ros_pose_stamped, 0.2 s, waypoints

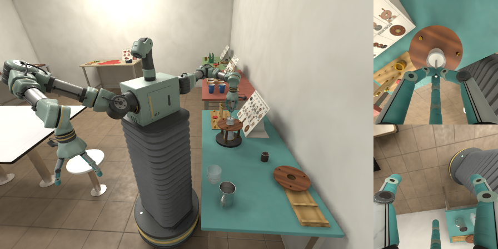R 172 -470 376, 0 0 -100, 0 100 0, 142, tips 0 -82 147, 71 41 147, -71 41 147. L 213 543 272, 0 1 -100, 64 -77 0, 1, tips 0 9 145, 7 -4 146, -7 -4 145. Base. Camera 841 -529 867, -62 60 -50, 71 70 -4
right_pose: {position: {x: 0.1721, y: -0.4701, z: 0.3760}, orientation: {x: 0.000, y: -1.000, z: 0.001, w: 0.001}}
right_gripper: {position: 0.1421}
right_thumb: {thumb_x: 0.0000, thumb_y: -0.0818, thumb_z: 0.1467}
right_index: {index_x: 0.0707, index_y: 0.0408, index_z: 0.1467}
right_middle: {middle_x: -0.0707, middle_y: 0.0408, middle_z: 0.1467}
left_pose: {position: {x: 0.2125, y: 0.5431, z: 0.2720}, orientation: {x: -0.941, y: -0.339, z: -0.003, w: 0.003}}
left_gripper: {position: 0.0011}
left_thumb: {thumb_x: 0.0000, thumb_y: 0.0092, thumb_z: 0.1453}
left_index: {index_x: 0.0068, index_y: -0.0039, index_z: 0.1458}
left_middle: {middle_x: -0.0074, middle_y: -0.0043, middle_z: 0.1453}
base: {forward: 0.0000, left: 0.0000, turn_left: 0.000}

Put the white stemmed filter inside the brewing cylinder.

left_pose: {position: {x: 0.2126, y: 0.5427, z: 0.2644}, orientation: {x: -0.941, y: -0.339, z: -0.004, w: 0.003}}
left_gripper: {position: 0.0000}
left_thumb: {thumb_x: 0.0000, thumb_y: 0.0020, thumb_z: 0.1415}
left_index: {index_x: -0.0025, index_y: 0.0016, index_z: 0.1402}
left_middle: {middle_x: 0.0019, middle_y: 0.0016, middle_z: 0.1395}
